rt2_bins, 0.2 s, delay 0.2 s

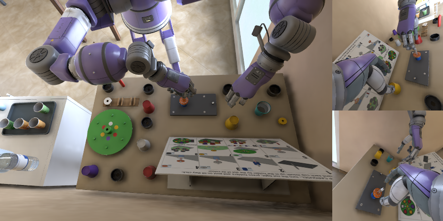R 473 55 127, 1 -1 -100, 41 91 -1, 47, tips 15 16 125, 24 78 125, 7 78 125, -10 41 64. L 559 230 163, 0 0 -100, -50 87 0, 40, tips 15 -20 125, 24 -74 126, 6 -74 126, -10 -40 66. Camera 782 15 721, -39 -4 -92, 20 97 -13

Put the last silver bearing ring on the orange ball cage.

0 116 89 127 129 128 139 129 128 128 128 128 128 128 128 128 128 128 128 128 128 128 128 128 128 128 150 128 128 128 128 128 128 128 128 128 128 128 128
